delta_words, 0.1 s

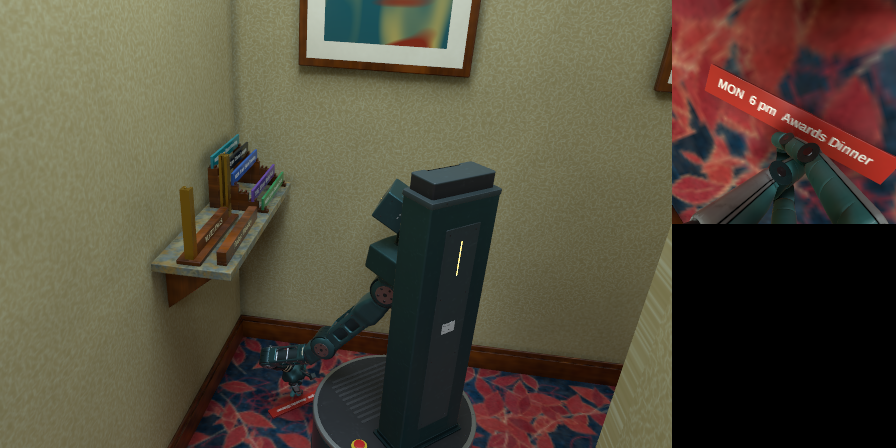R -67 1493 1642, 25 97 9, -85 26 -46, 20, tips 0 35 135, -7 -4 151, -11 6 160. Base. Camera 1529, 2 42 91, 100 -5 0

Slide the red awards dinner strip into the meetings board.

R up 5 tipaway 0 close 10t500501500i513508507m505498498 B500500500
